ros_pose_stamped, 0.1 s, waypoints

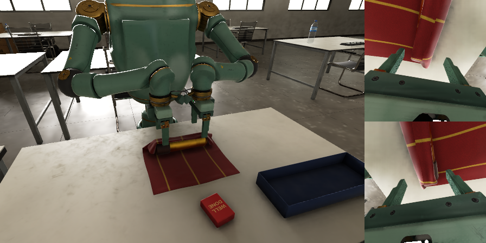R 438 -67 82, -6 0 -100, 100 0 -6, 88. L 438 73 83, -5 0 -100, -100 0 5, 88. Base. Camera 1029 -187 461, -83 27 -48, 31 95 0
right_pose: {position: {x: 0.4379, y: -0.0674, z: 0.0821}, orientation: {x: -0.706, y: -0.707, z: 0.022, w: 0.020}}
right_gripper: {position: 0.0883}
left_pose: {position: {x: 0.4381, y: 0.0730, z: 0.0827}, orientation: {x: 0.707, y: -0.707, z: -0.020, w: 0.018}}
left_gripper: {position: 0.0883}
base: {forward: 0.0000, left: 0.0000, turn_left: 0.000}

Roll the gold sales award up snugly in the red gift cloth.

right_pose: {position: {x: 0.4310, y: -0.0661, z: 0.0679}, orientation: {x: -0.706, y: -0.708, z: -0.027, w: -0.028}}
right_gripper: {position: 0.0913}
left_pose: {position: {x: 0.4319, y: 0.0722, z: 0.0694}, orientation: {x: 0.707, y: -0.706, z: 0.031, w: -0.029}}
left_gripper: {position: 0.0913}
base: {forward: 0.0003, left: 0.0001, turn_left: 0.000}
